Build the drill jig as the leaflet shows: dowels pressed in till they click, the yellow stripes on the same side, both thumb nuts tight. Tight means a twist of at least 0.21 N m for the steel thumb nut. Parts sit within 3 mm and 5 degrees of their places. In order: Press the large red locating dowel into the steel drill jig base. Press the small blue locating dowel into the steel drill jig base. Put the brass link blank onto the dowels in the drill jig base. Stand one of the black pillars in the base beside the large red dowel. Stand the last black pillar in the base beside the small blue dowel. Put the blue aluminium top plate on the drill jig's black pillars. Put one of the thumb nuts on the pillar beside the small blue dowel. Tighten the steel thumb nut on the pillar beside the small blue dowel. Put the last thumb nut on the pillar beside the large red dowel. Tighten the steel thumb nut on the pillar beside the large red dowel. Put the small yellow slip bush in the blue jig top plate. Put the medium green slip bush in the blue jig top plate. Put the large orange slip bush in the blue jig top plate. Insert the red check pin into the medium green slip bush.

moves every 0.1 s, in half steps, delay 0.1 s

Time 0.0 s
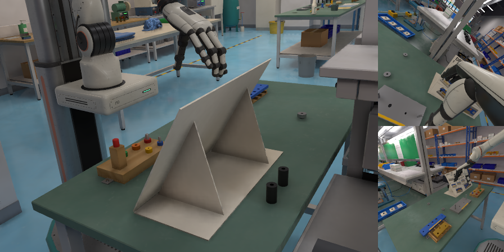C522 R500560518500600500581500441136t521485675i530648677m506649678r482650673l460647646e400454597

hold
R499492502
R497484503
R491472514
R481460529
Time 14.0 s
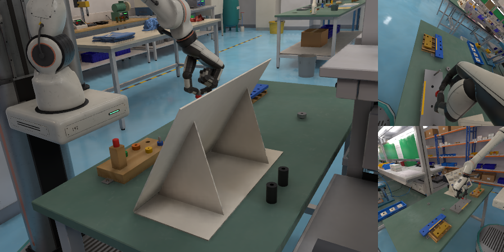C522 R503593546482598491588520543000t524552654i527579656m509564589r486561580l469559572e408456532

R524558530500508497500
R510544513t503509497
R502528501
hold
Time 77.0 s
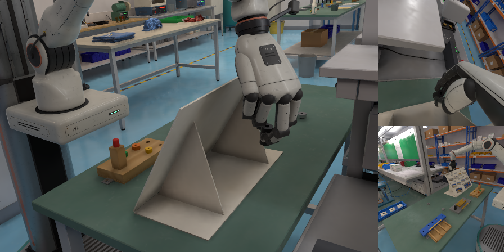C522 R533565423490595529531530410015t521547676i534583678m509583677r486561579l469560572e440483493

R503396534498502499500
R502398541
R496404549497500500500
R490410556496502499500
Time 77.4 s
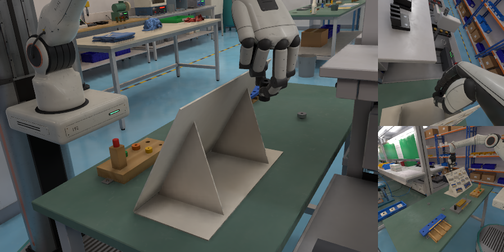C522 R533546431492596527530528409015t521547676i534583678m509583677r486561579l469560572e436477499

R481418570
R472432578497500500500
R464458584496500499500
R456480591496502499500
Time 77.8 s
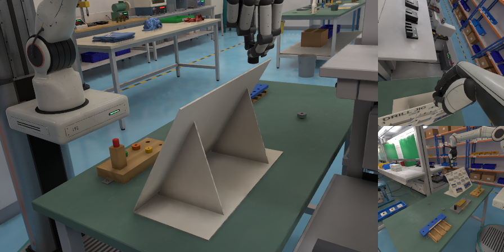C522 R528532447494597523530524408015t521547676i534583678m509583677r486561579l469560572e425465511

R452508590497502500500
R451530587497500500500
R452548580496500502500
R452554577t503511497i498492497m499495498
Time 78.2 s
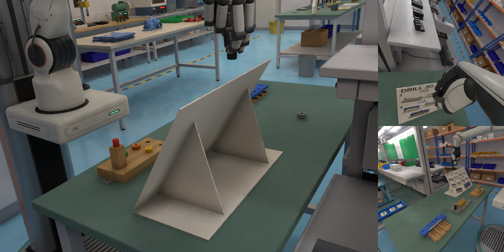C522 R518538466495598520529520406015t521547676i534583678m509583677r486561579l469560572e410458522

R453558575499502502500
R453560575497502500500
R457560576497502500500
R457558576497502500500
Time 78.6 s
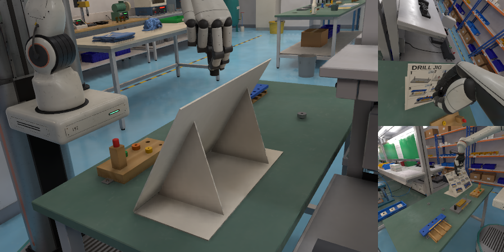C522 R508551483496598517528517406014t522547676i534582678m508583677r486561579l469560572e400455528

R460558576499502502500
R460558576499502502500
R459560578497502500500
R459558578
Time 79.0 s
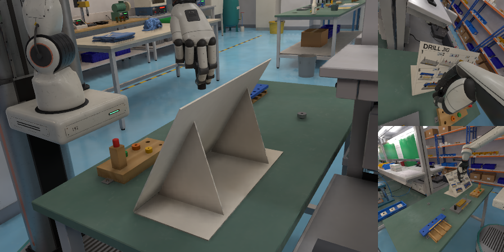C522 R500565500497599514526514405014t522547676i534583678m508583677r486561579l469560572e394454531

R460556576500502500500
R461554572499502502500
R465548564
R472538552502502501500
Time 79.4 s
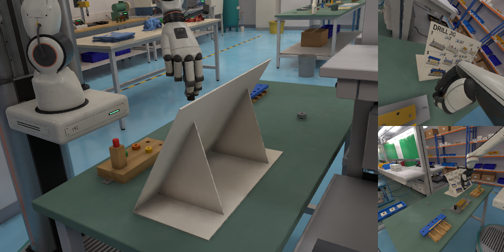C522 R491577516497599512525512404014t522547676i534583678m508582677r486561579l469560572e393454532

R482526532
R490516515
R496506505
hold
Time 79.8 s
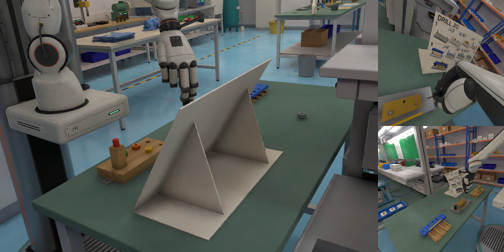C522 R489582521497599512524513404014t522547676i534583678m508582677r486561579l469560572e394454533

R500498497
hold
hold
hold
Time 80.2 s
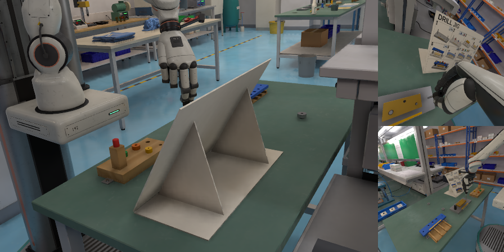C522 R489582521497599513524513404014t522547676i534583678m508582677r486561579l469560572e394454533

hold
Rm500497499
R500500497
hold
R498498499
hold
R497500500497500497500
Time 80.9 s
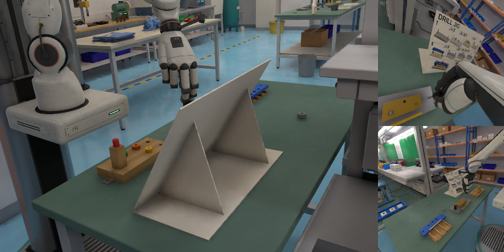C522 R489582521497599513524513404014t522547676i534583678m508583677r486561579l469560572e394454533

R496502502492500494500
R496502502491500492500
R497502500
R500504500
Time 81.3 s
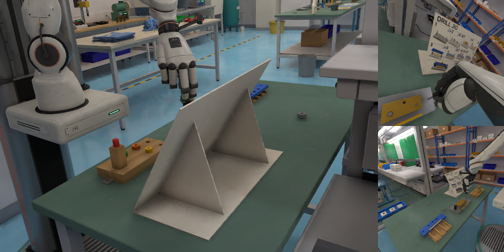C522 R489582521501600508525507403014t522547676i534583678m508583677r486561579l469560572e394454533

R498506499
R498504499
R498504499
R498504499
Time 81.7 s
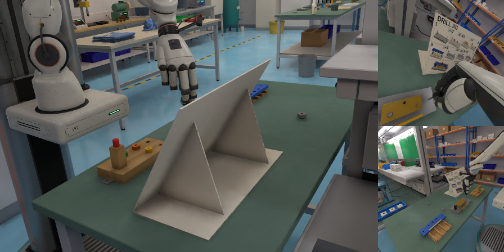C522 R489584521500600508525508403014t522547676i534583678m508583677r486561579l469560572e395454533

R496506499
hold
R498500499
hold
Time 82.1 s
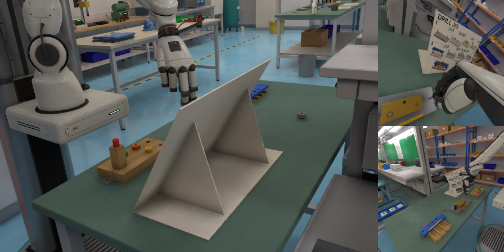C522 R489585521500600508525508403014t522547676i534583678m508583677r486561579l469560572e395454533

hold
R498502499
R498508499
R498516499
R498520499
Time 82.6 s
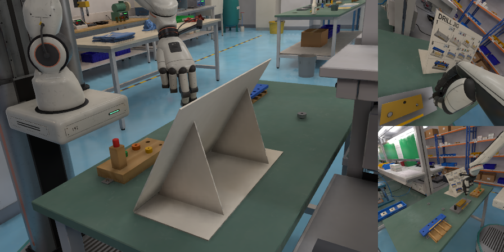C522 R489587521500600508525508403014t522547676i534583678m508583677r486561579l469560572e397454534

R498522499
R498524499
R498526499
R498526499
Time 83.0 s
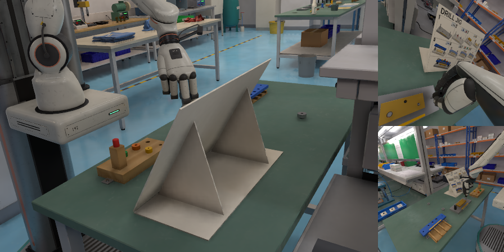C522 R489592521500600508525508403014t522547676i534582678m508583677r486561579l469560572e402455534

R498524499
R498524499
R498522499
R497518497
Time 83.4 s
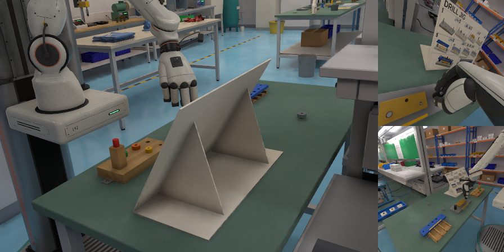C522 R489598522500600508525508403014t522547676i534582678m508583677r486561579l469560572e407456535

R498512499
R498506499
R498502499
hold
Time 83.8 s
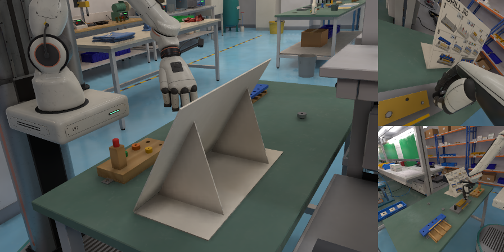C522 R489601522500600508525508403014t522547676i534582678m508583677r486561579l469560572e408457535

hold
R497500497t500505499i499496499m500498500
Rt500499500i500499500m500499500
R498500499i500501500m500501500
Rt500499500i500502500m500502500
Rt500499500i500503500m500503500
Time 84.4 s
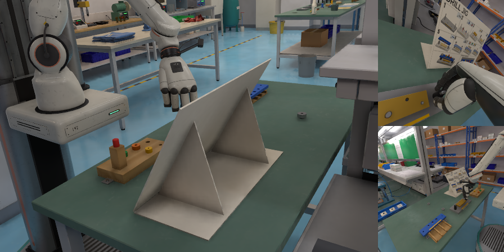C522 R489601521500600508525508403019t522545676i534585678m508585678r486561579l469560572e408457535

Rt500498500i500503500m500504500
Rt500493500i500509500m500508500r500498505l501498504
Rl500499505
Rt499497500r500496506l501497508
Rr500498507l500499505
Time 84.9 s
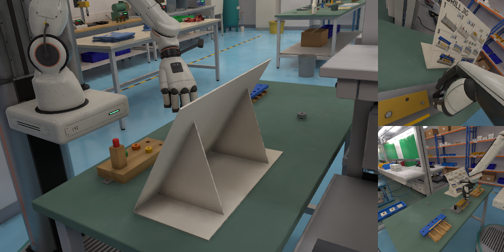C522 R489601521500600508525508403033t522539676i534593678m508592678r486559584l469558576e408457535

R498492499r500499506l500500504
R498482499i499499499r500501505l500500502
R498464499r500500503l501500502
R497444500m501501500r500500503
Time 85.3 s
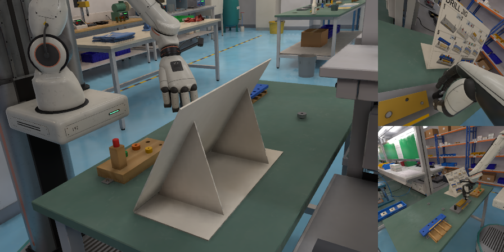C522 R489597521501600508525508403032t521539676i533593678m508592678r486557592l469557582e405456535

R503424505500498500500l501499502
R511410515499494502500
R521408528499488502500
R531414544497484500500l500499501
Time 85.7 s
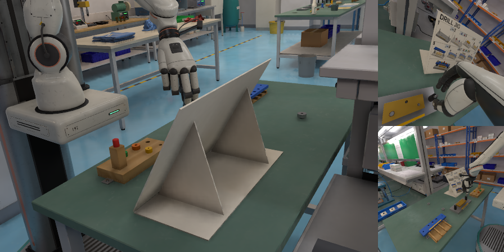C522 R491581524501600507528507404032t521539676i533593677m509593678r486557594l470556584e393454533

R541428554497482500500
R549440564497480500500
R553452570497478500500l501500500
R558458577496478499500
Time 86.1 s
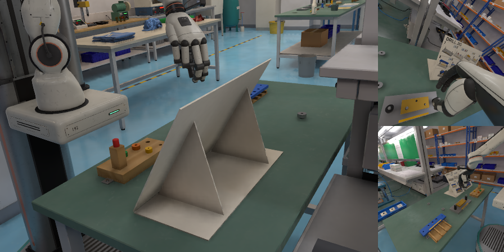C522 R501566536500600504541503409032t521539676i533593677m509593678r486557594l469555585e395454535

R558468577496480499500
R560474578498478499500
R560482578500478497500
R560484578498480496500
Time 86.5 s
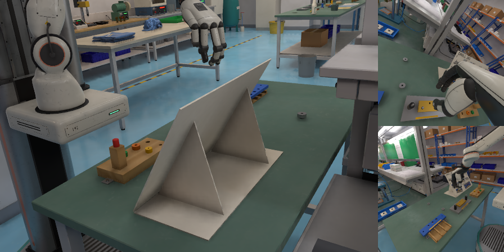C522 R514559553500600500555500417032t521539676i533593677m509593678r486557594l470555584e405456540

R561488579498480496500
R562492582498478496500
R560494581498478496500
R561496579499480494500
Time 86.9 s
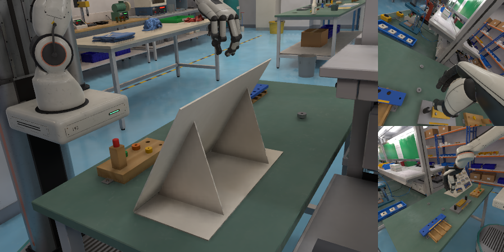C522 R528557571501600497567497426032t521539676i533593677m509593678r486557594l470555584e416461548

R561500579499480494500
R560504578499480494500
R562508582499480494500
R561512579501482496500
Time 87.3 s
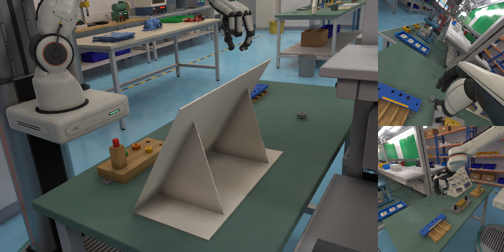C522 R542558589504600495578494437032t521539676i533593677m509593678r486557594l470555584e427468558

R553518567501486496500
R542522556501490496500
R529524537
R515520520503498497500
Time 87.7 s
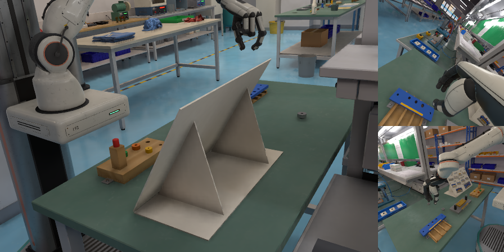C522 R553562603505600494583493445032t521539676i533593677m509593678r486557594l470555584e436477565

R505514507
hold
hold
hold
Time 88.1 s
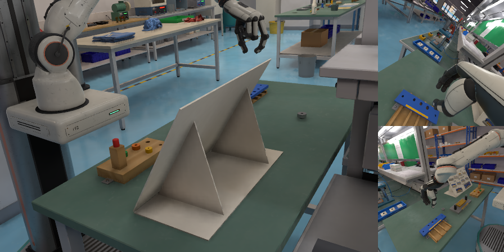C522 R555565605506600495583492445032t521539676i533593677m509593678r486557594l470555584e436478566

hold
R498502499
R498512499e502516501
R498526499e502532501
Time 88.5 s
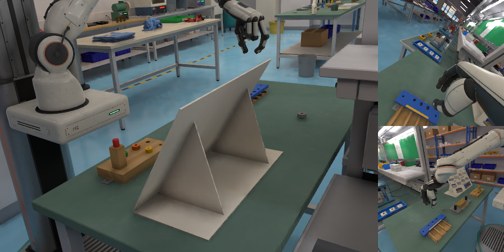C522 R555566605507600496583492445032t521539676i533593677m509593678r486557594l470555584e436479566

R498538499e502542501
R498546499e503544503
R497548497e503544503
R497544497e502544501
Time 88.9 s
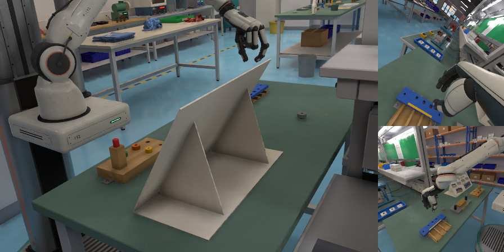C522 R555576605506600495583492445032t521539676i533593677m509593678r486557594l470555584e437488566

R498538499e502544501
R498540499e502544501
R498538499e502544501
R497538500e502544501
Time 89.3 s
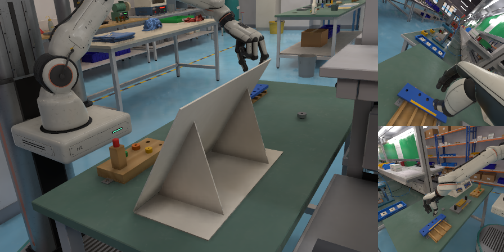C522 R555586605506600495583492445032t521539676i533593677m509593678r486557594l470555584e437497566

R497538500e502544501
R498540499e502544501
R498538499e502544501
R498530499e500542500
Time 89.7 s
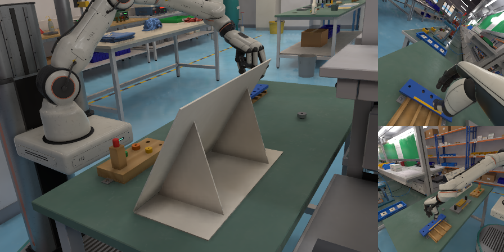C522 R555595605506600495583492445032t521539676i533593677m509593678r486557594l470555584e437506566

R498518499e500532500
R498504499
hold
hold
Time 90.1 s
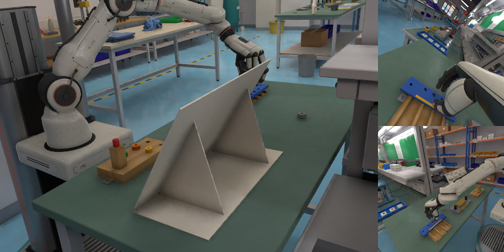C522 R555597605507600496583492445032t521539676i533593677m509593678r486557594l470555584e436510566

hold
hold
R498490499t500495500i500506500m500505500
R498484499t500489500i500511500m500511500
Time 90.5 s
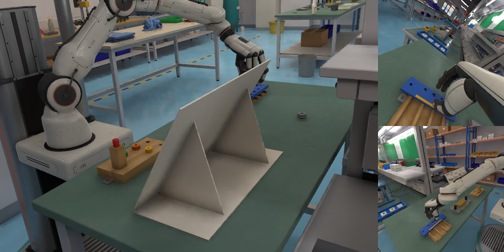C522 R555597605506600495583492445035t521538676i533594677m509595678r486557594l470555584e436510566

R498504499t500485500i500516500m500515500
R498530499t500487500i500513500m500512500
R498536499
R498522499
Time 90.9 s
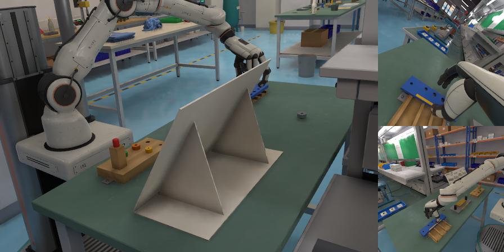C522 R555601605506600495583492445067t521523677i533611678m509610678r486557594l470555584e437511566

R498508499
hold
hold
hold
R497506500502498501500
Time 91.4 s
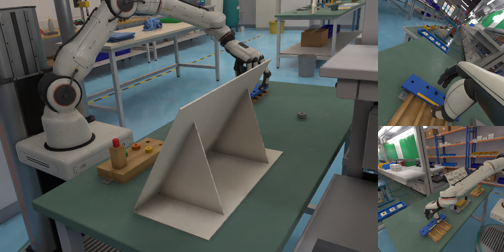C522 R555602605506600496583492445068t521521677i533611678m509611678r486557594l470555584e437511566

R499516502
R500522500499500502500
R498524499
R498518499
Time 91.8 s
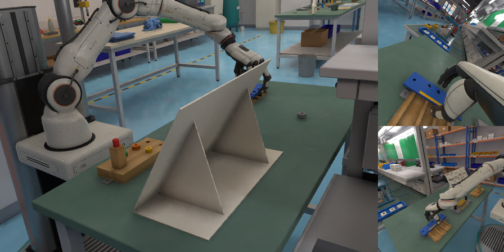C522 R555607605505600495584493445068t521521677i533611678m509611678r486557594l470555584e439513567

R498510499
hold
hold
Rt500504500i500498500m499498500
Rt500506500i500496500m499495500
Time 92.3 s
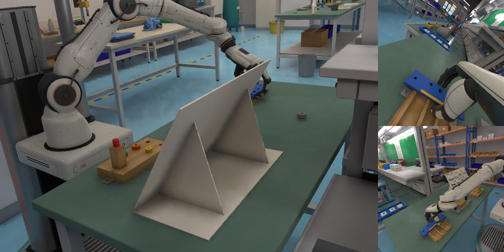C522 R555608605505600495584493445067t521522677i533611678m509610678r486557594l470555584e439513567

hold
Rt500504500i500496500m500495500
Rt500504500i500496500m500496500
Rt500499500m500495500
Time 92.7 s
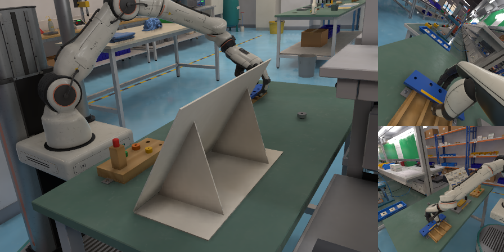C522 R555608605505600495584493446057t521527677i533606678m509605678r486557594l470555584e439513567

Ri500496501m500495500
Rm501500500
Ri500496500
Ri500494500m500501500
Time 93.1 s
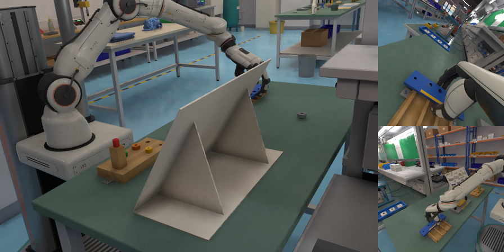C522 R555608605505600495584493446056t521526677i533602678m509604678r486557594l470555584e439513567

Rt501506499i500496499m499497499
Rt501516498i499492498m499492498r500501496l500501497
Rt502525495i499489497m499488496r500500496l501500496
Rt502525495i499487497m500486496r500500496l501501496
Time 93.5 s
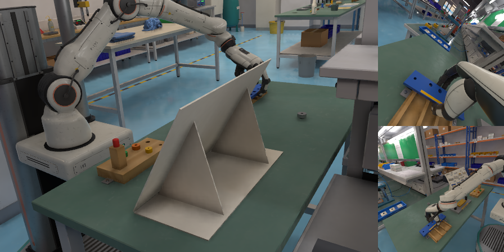C522 R555608605505600495584493446052t521530676i534601678m509603678r486558591l470556582e439513567

Ri498485497m500486496r500500496l501501496
Ri498484497r500500496
Rr500501496l500501497
Rr500501496l500501497
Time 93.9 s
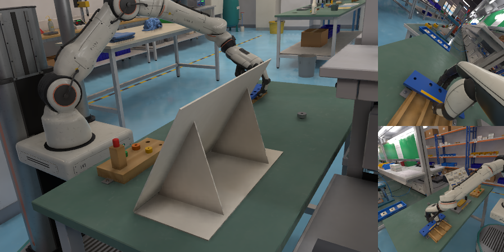C522 R555608605506600495584493446051t520530676i534601678m509603677r486557586l470557577e439513567

hold
Rt503523495r499501496l500501497
R494496501
R494492501
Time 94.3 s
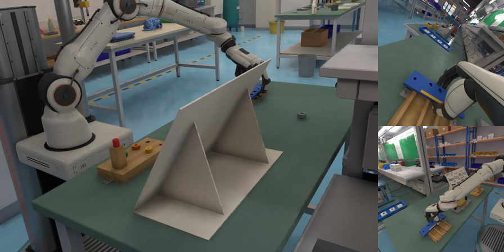C522 R555608605506600495584493446051t520530676i534601678m510603678r486559581l469559574e439513567

R496486502r500502498l500501498
R496476499
R494454485
R490438465501500498500
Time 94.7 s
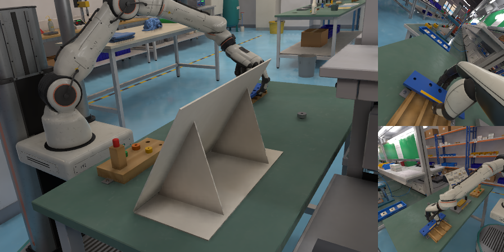C522 R554604604505600495584493446050t521529676i534600678m509601677r486560580l469560572e437511566

R483434442
R477440424
R468448416
R461454413
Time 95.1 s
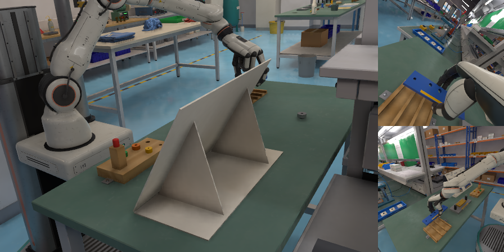C522 R550592589506600496584493446050t521529676i534600678m509601677r486560580l469560572e428501556

R454460415
R450464417
R444470417
R439474421
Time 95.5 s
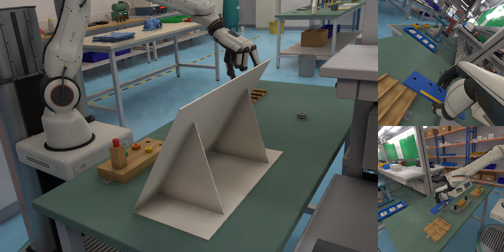C522 R539585570506600496584493446050t521529676i534600678m509601677r486560580l469560572e414492545

R433476424
R429480428
R424486432497500503500
R421492435
